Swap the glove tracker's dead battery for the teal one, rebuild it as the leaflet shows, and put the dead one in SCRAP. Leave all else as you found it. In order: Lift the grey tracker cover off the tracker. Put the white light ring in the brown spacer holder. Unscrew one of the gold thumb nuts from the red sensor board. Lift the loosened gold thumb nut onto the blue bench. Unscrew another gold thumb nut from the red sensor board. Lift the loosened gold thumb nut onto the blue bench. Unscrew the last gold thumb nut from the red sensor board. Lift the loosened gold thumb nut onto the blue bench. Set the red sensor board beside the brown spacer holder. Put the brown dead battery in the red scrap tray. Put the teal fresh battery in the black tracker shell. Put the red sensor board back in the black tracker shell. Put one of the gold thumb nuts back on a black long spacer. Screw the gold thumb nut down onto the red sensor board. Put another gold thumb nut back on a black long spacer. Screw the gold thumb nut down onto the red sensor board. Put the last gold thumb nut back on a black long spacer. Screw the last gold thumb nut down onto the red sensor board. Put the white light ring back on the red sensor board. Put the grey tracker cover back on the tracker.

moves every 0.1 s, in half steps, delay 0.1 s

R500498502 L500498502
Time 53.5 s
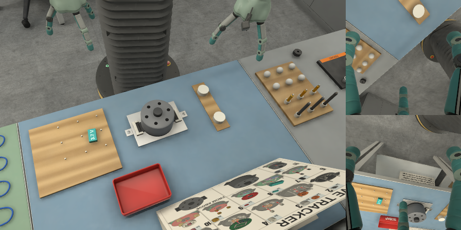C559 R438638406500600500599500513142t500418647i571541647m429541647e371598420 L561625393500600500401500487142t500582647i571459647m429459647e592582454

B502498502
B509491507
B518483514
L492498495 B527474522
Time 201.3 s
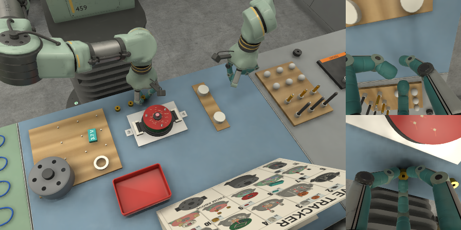C559 R489676373500600500403500477013t500485646i514507646m489506645e430598340 L565660384500600500431500572010t500500647i516490608m484490609e581604453

Rt500506498i492495496m505497498
Rt500502499i497498499m502499499
Rt500499500i501500500m499500500
Rt500498500i502501500m499501500
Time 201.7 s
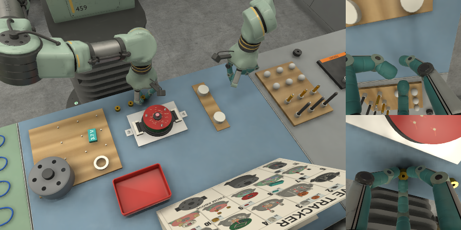C559 R489676373500600500403500477014t500484646i514507646m488506646e430598340 L565660384500600500431500572010t500500647i516490608m484490609e581604453

Rt500497500i503502500m498502500
Ri503501500
Rt500498500
Rt500498500i502501500
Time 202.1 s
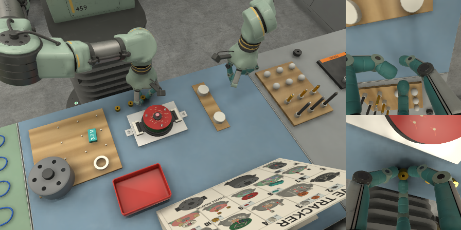C559 R489676373500600500403500477019t500481646i516508646m486508646e430598340 L565660384500600500431500572010t500500647i516490608m484490609e581604453

R498496500
R498486500
R498470500
R498446502m497502500
R498426502i500501501
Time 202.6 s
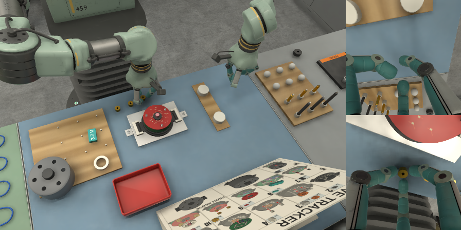C559 R489672373500600500403500477022t500480646i518509646m486508646e429596341 L565660384500600500431500572010t500500647i516490608m484490609e581604453

R498426502t500500501m496502501
R498440502t500499501
R498464502i500501500
hold
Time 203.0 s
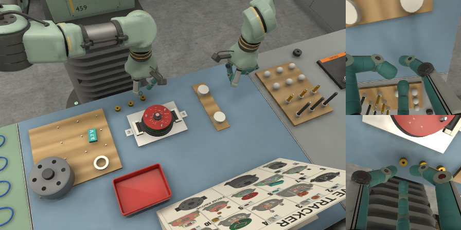C559 R489662373500600500403500477025t500479647i518510647m482510647e428588342 L565660384500600500431500572010t500500647i516490608m484490609e581604453

R498492502
hold
hold
Ri501500500
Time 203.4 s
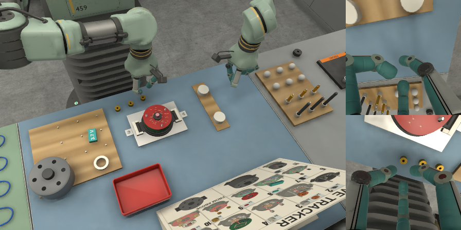C559 R489661373500600500403500477026t500479647i518511647m482510647e428588342 L565660384500600500431500572010t500500647i516490608m484490609e581604453

Rt500493502i507504502m493504502
Rt500474506i523513506m477513506
Rt500456504i540523503m459523503
Rt500449498i545526498m455526498
Ri533519494m467519494
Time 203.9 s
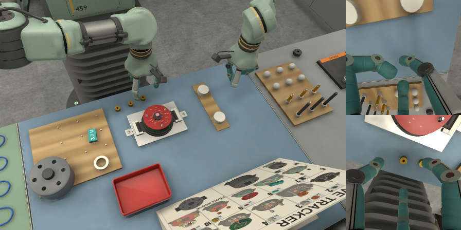C559 R489661373500600500403500477090t500446653i545526652m454526653e428588342 L565660384500600500431500572010t500500647i516490608m484490609e581604453

Rt500479495m482511495
Rt500492497i507504497
hold
Rt500500499
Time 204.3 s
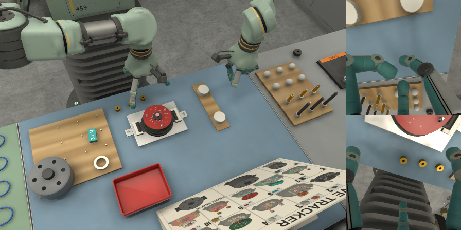C559 R489661373500600500403500477142t500417647i570541646m429541647e428588342 L565660384500600500431500572010t500500647i516490608m484490609e581604453

Lt500510503i502499509m497499509
Lt500530508i515491529m485491529
Lt500559506i538478538m462478538
Lt500566499i546473529m454473529
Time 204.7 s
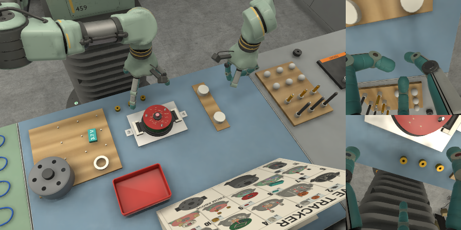C559 R489661373500600500403500477142t500418646i571541646m429541647e428588342 L565660384500600500431500572032t500518653i523486628m477487628e581604453

Li540477511m460477511
Lt500529492
Li509495498m491495498
Lt500506497
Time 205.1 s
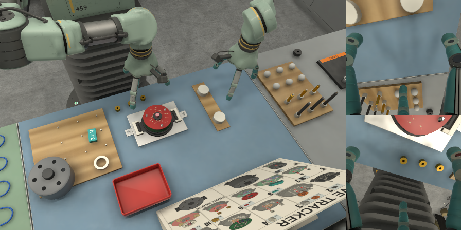C559 R489661373500600500403500477142t500418646i571541646m429541647e428588342 L565660384500600500431500572142t500580648i569460647m431460647e581604453

R498498498t500504500i497498500m503498500 Li502499499
R506498485500506500500t500513500i489494500m510494500
R513496469500514500500t500513500i489494500
R523496454500520500500t500510500i490494500m509495499
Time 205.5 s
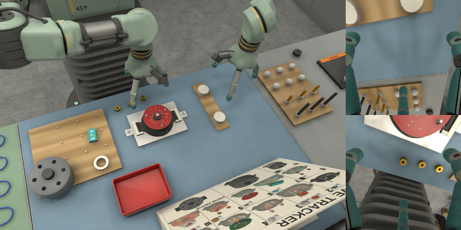C559 R490661371500600500402500480127t500429647i561536647m437536647e428588342 L565660384500600500431500572142t500582647i571459646m430459647e581604453

R528496445498524500500t500506500i490494500m509495499
R530496441498526500500t500505500i490494500m509495500
R531494439498526500500t500505500i490494500m510494500
R531494439500526498500t500506500i490494500m511494500
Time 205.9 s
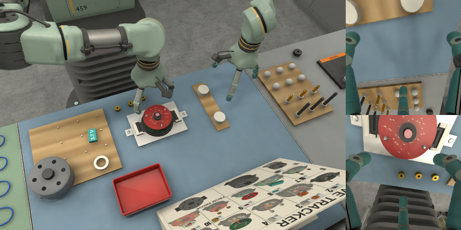C559 R495661362500600500400500493108t500436647i552530647m446531647e429588342 L565660384500600500431500572142t500582647i571459646m430459647e581604453

R530494441500524498500t500507500i490494500m510494500
R528496447500522498500t500508500i490494499m510494500
R523496458498518500500t500508500i490494495m510494497
R513496473498512500500t500509500i490494491m510494493
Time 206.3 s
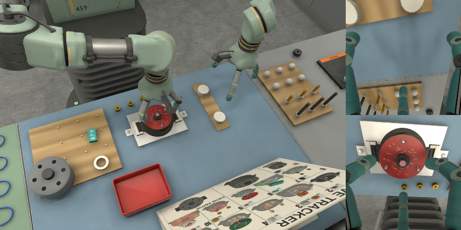C559 R501660350500600500400500509081t500445647i538522645m460523646e432590343 L565660384500600500431500572142t500582647i571459646m430459647e581604453

Rt500509500i489493487m510494489
Rt500510498i490494491m511494489
Rt500512492i491495494m510494492
Rt500512489i497499498m509495496
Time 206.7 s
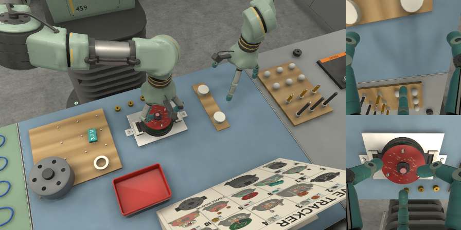C559 R502660349500600500401500512052t500458644i526514633m473515634e432590343 L565660384500600500431500572142t500582647i571459646m430459647e581604453

Rt500512488i496498499m502499498
Rt500510493m503498500
Rt500508497
Rt500505500i500499500m500500501
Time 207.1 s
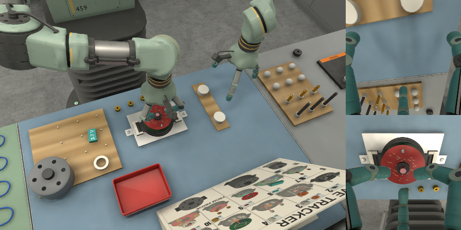C559 R502660349500600500401500512037t500472633i522513632m478513633e432590343 L565660384500600500431500572142t500582647i571459646m430459647e581604453

Rt500496503i497498499m503498499
Rt500494501i499500500m501500500
Rt500503498i500501500
R498500502t500506498i501501501
